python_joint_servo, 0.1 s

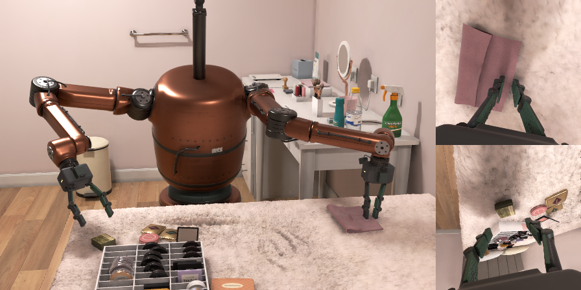R joints 65 103 -63 119 98 -20 -6, 718 -378 93, 59 45 -67, -61 79 0, 89. L joints 108 20 113 69 -89 -87 -64, 648 563 23, 0 -8 -100, -5 100 -8, 22. Torso joints 109. Camera 2342 -137 807, -95 9 -29, 10 100 -1
right.servo_j([1.142, 1.799, -1.103, 2.083, 1.709, -0.341, -0.113])
right.gripper.move(0.089)
left.servo_j([1.876, 0.354, 1.973, 1.198, -1.551, -1.526, -1.112])
left.gripper.move(0.022)
torso.move(0.109)

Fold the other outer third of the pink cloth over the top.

right.servo_j([1.143, 1.799, -1.103, 2.084, 1.707, -0.342, -0.109])
left.servo_j([1.876, 0.348, 1.975, 1.203, -1.549, -1.524, -1.112])
left.gripper.move(0.016)
